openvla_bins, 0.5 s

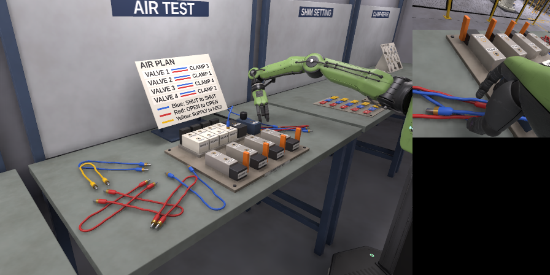R 293 -97 1378, 22 92 32, -15 36 -92, 15, tips 17 22 125, 21 71 126, 6 33 92, -12 88 121. Base. Camera 1361, 0 -92 -39

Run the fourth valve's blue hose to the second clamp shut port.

142 146 135 119 125 125 41 128 128 128 128 128 128 128 128 128 128 128 128 128 128 128
